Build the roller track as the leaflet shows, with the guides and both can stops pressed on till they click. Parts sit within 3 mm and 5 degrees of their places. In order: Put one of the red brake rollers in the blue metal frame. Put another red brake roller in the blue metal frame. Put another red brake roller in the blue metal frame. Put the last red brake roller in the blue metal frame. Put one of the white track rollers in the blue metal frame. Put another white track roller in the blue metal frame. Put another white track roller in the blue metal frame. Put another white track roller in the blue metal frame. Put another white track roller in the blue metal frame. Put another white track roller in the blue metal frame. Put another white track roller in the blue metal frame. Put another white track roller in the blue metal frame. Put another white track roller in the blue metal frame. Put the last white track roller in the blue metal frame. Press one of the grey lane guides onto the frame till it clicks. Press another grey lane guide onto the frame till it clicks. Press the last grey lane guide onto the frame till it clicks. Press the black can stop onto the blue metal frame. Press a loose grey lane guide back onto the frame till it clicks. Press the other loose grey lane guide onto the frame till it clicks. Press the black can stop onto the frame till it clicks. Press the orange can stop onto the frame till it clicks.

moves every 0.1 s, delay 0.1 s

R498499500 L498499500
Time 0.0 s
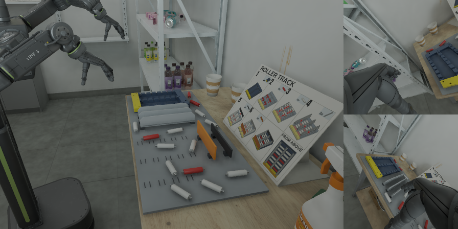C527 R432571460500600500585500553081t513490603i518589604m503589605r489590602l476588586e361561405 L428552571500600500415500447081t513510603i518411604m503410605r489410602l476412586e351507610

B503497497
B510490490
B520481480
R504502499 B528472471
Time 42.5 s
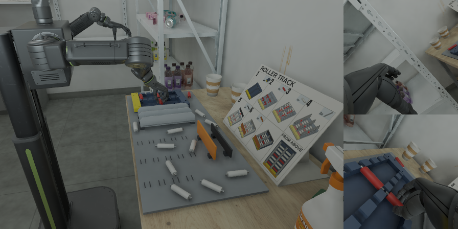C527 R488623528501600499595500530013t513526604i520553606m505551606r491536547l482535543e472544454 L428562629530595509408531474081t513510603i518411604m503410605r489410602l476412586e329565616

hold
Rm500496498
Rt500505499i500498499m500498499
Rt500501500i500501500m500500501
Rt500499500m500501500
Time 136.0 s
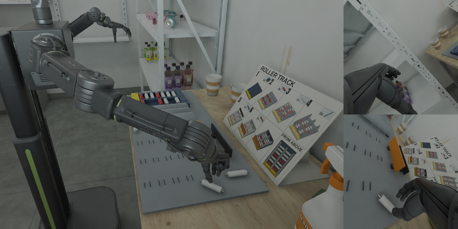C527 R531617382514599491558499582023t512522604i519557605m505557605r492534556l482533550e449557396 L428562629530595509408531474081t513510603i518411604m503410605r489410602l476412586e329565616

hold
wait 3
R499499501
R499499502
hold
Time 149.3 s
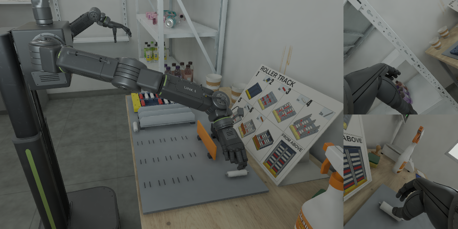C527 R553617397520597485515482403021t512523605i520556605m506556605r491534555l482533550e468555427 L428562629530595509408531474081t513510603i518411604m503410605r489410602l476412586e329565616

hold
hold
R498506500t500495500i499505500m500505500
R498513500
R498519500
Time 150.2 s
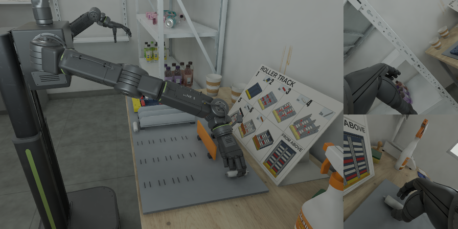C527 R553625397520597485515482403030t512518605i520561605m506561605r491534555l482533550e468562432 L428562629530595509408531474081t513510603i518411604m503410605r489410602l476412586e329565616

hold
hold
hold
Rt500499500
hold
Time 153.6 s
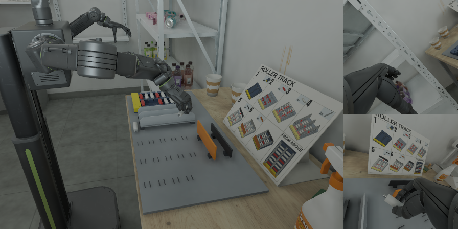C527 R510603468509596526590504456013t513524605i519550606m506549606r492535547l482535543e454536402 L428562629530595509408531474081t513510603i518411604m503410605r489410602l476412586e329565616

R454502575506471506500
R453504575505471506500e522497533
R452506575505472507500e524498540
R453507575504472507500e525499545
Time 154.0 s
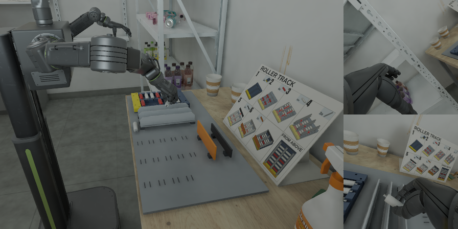C527 R497604489496595531598510482013t513524605i519550606m506549606r492535547l482535543e459535408 L428562629530595509408531474081t513510603i518411604m503410605r489410602l476412586e329565616

R453509575504473507500t500515496m499493497r500501500e524502549
R454512574504475506500e523506555
R458517567503479505500e520512555
R464522558502484504500e516515554
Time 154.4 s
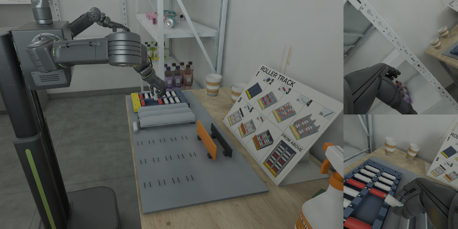C527 R482607513480593530598517511013t513524605i519550606m505549606r492536547l482535543e467535424 L428562629530595509408531474081t513510603i518411604m503410605r489410602l476412586e329565616

R474525541502490503500
R484525523
R492519509
hold
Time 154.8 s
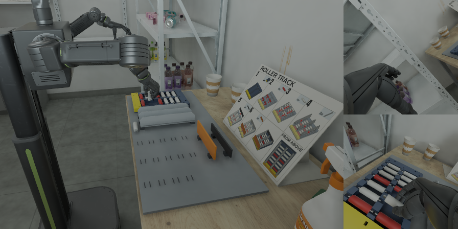C527 R474615526474592529595520522013t513524605i519550606m505549606r492536547l482535543e471540438 L428562629530595508408531474081t513510603i518411604m503410605r489410602l476412586e329566616

hold
hold
hold
hold
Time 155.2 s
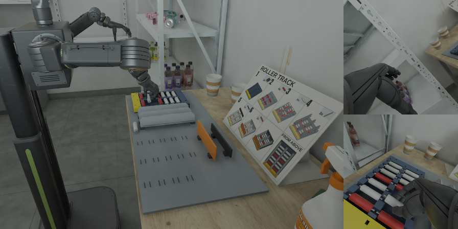C527 R474617526474592529595520523013t513524605i519549606m505549606r492536547l482535543e471543439 L428562629530595509408531474081t513510603i518411604m503410605r489410602l476412586e329566616

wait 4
R500500498
hold
hold
hold
R500503498
R500507497501500500500
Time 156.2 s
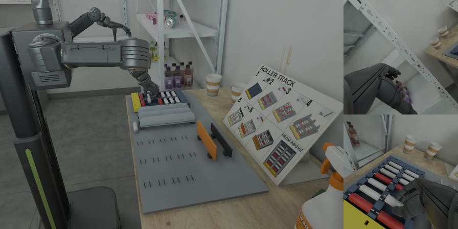C527 R474617526474592529595520523013t513524605i519549606m505549606r492536547l482535543e471543438 L428562629530595509408531474081t513510603i518411604m503410605r489410602l476412586e329566616

R500510497
R500510498
R500507497498500500500
R500505496496500499500
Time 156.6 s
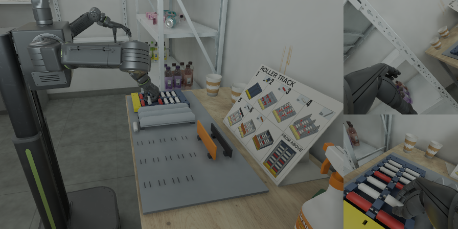C527 R474620526474592530595520523013t512524605i519549606m505549606r492536547l482535543e471545438 L428562629530595508408531474081t513510603i518411604m503410605r489410602l476412586e329566616

R500504496492500498500
R499505498488500497500e502492523
R499506500488500497500e502491526 Le500498500
R499506500489500498500t499514496i499493497
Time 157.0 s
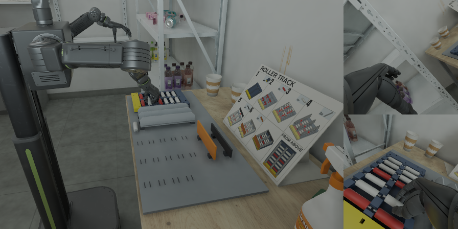C527 R474622525475594523596520522013t513524605i519550606m505549606r492536547l482535543e472544441 L428562629530595509408531474081t513510603i518411604m503410605r489410602l476412586e329566616

hold
R499503499
hold
hold
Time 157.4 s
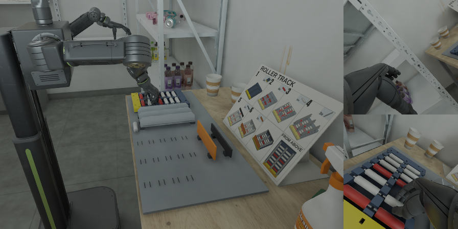C527 R474623526476596514596521520013t513524605i519549605m505549606r492536547l482535543e472542447 L428562629530595509408531474081t513510603i518411604m503410605r489410602l476412586e329565616

hold
R499501498t499508498i500497499m500497499
Rt500501500i500501500m500500501
Rt500499500m500501500
Rt500499500i500502500m500502500
Rt500498500i500502500m500502499
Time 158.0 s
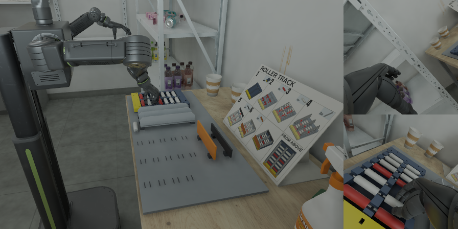C527 R474623525477596514596521519016t513522606i519550605m505550606r492536547l482535543e472542447 L428562629530595508408531474081t513510603i518411604m503410605r489410602l476412586e329565616

R499498499t500498500i500503500m500503500
R500489498t500497499i500505500m500506500r500500501l500500501
R500480496499497499500t500500499r500498505l500498505
R503471484497487497500t500502499r500499504l500499503
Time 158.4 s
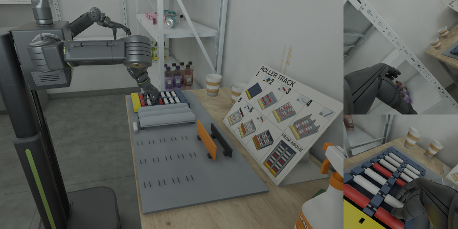C527 R474622525477596514596521519022t513520605i519554605m505554606r492536548l482535543e472542447 L428562629530595508408531474081t513510603i518411604m503410605r489410602l476412586e329565616

R505468471495476495500
R505471460494467493500r500500502l500500501e489468457
R504477454493462491500i500501500e486471453
R501483453494459490500
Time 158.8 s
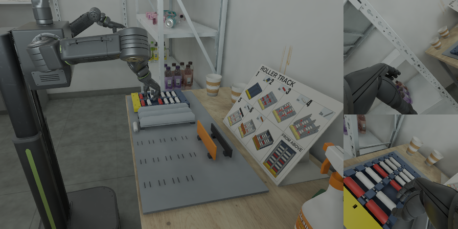C527 R476613518479598505591517538023t513521604i520556605m505557606r492535552l482534547e470534438 L428562629530595508408531474081t513510603i518411604m503410605r489410602l476412586e329565616

R499488452495458489500r500500502l501500501e480494442
R495492452496458488500r500499503l501500503e477509438
R491495452497458488500r500500502l501499502e472517434
R487498452499458487500r500500501l500500501e466524435
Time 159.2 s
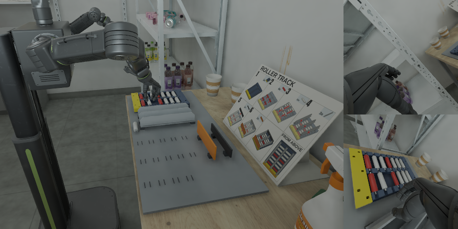C527 R476609500494599491562510578023t513521604i520557605m505557606r492534555l482533549e462532415 L428562629530595508408531474081t513510603i518411604m503410605r489410602l476412586e329565616

R483500451500457488500e459525436
R478503450502457488500e451528438
R475506450503458488500e444529440
R471512451504461489500e441528448
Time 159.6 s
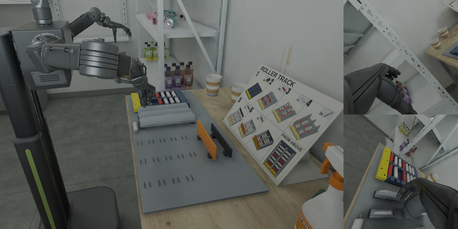C527 R471609485512599493520504598023t513521604i520557605m505557606r492534555l482533550e447540394 L428562629530595508408531474081t513510603i518411604m503410605r489410602l476412586e329565616

R470517455505465490500e442525458
R476521466504475494500
R485522479502486497500
R493516490
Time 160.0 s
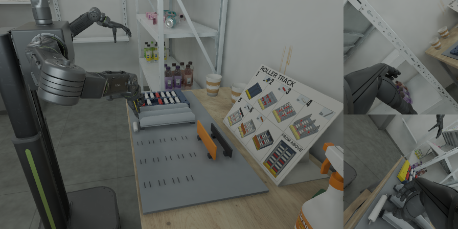C527 R463614472523597505484499599023t513521604i520557605m505557606r492534555l482533550e432547383 L428562629530595509408531474081t513510603i518411604m503410605r489410602l476412586e329565616

R497510496
hold
hold
hold
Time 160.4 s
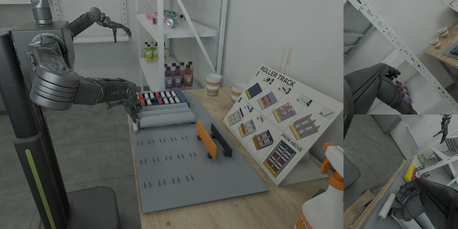C527 R462617471523597505482499598023t513521604i520557605m505557606r492534555l482533550e431548383 L428562629530595509408531474081t513510603i518411604m503410605r489410602l476412586e329565616

hold
R499499500
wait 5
R499500500
hold
hold
hold
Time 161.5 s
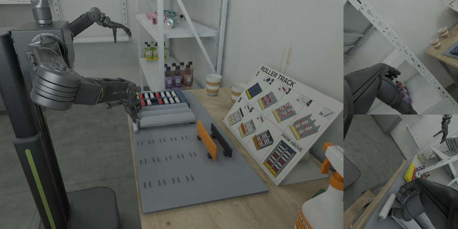C527 R462617471523597505482499598023t513521604i520557605m505557606r492534555l482533550e432548383 L428562629530595509408531474081t513510603i518411604m503410605r489410602l476412586e329565616

R499501499t500494500i500506500m500506499
R500502499t500489500i500512500m500512499
R500503499t500484500i500516500m500516500
R500504499t500483500i500517500m500517500
R500504499t500482500i500517500m500517500
